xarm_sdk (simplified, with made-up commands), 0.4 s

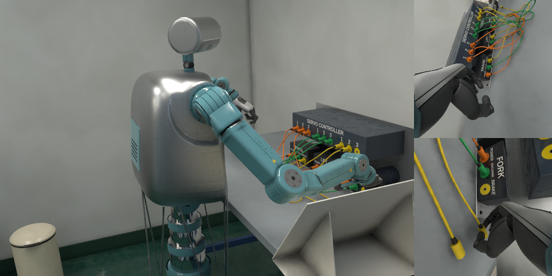R 612 -338 20, 33 -37 -87, 75 66 0, 4, tips 18 32 106, 18 59 108, 6 44 68. L 443 381 182, 18 17 -97, -68 73 0, 12, tips 18 -28 106, 18 -66 108, 7 -44 74. Base. Camera -337 -1374 653, 30 92 -26, 94 -33 -7
right.set_servo_cartesian([611.8, -338.4, 19.6, -179.9, 30.0, 131.7])
right.set_gripper_position(33)
right.move_thumb(17.6, 32.4, 105.9)
right.move_index(18.2, 58.7, 107.9)
right.move_middle(6.3, 43.6, 67.8)
left.set_servo_cartesian([442.6, 381.0, 181.6, -180.0, 14.5, -137.2])
left.set_gripper_position(107)
left.move_thumb(17.8, -27.9, 106.2)
left.move_index(17.6, -66.5, 107.8)
left.move_middle(6.6, -43.5, 73.7)
base.move(0.0, 0.0, 0.0)

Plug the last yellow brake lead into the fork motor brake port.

right.set_servo_cartesian([610.5, -337.7, 41.6, -180.4, 29.4, 133.2])
right.set_gripper_position(0)
right.move_thumb(17.6, 35.5, 104.4)
right.move_index(19.2, 53.2, 105.4)
right.move_middle(6.3, 44.1, 66.8)
left.set_servo_cartesian([442.7, 381.0, 181.5, -180.0, 14.5, -137.2])
left.set_gripper_position(109)
left.move_thumb(17.7, -27.4, 106.7)
left.move_index(18.3, -67.1, 107.2)
left.move_middle(6.6, -43.6, 73.5)
